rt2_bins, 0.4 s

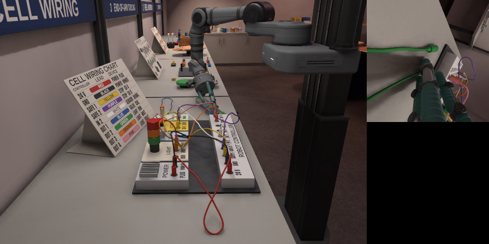R 351 -88 23, -25 78 -57, -91 1 42, 28. Base. Camera 458 1173 475, 3 -93 -37, -100 -2 -2

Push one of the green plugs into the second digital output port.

0 128 128 125 129 128 129 220 128 128 128
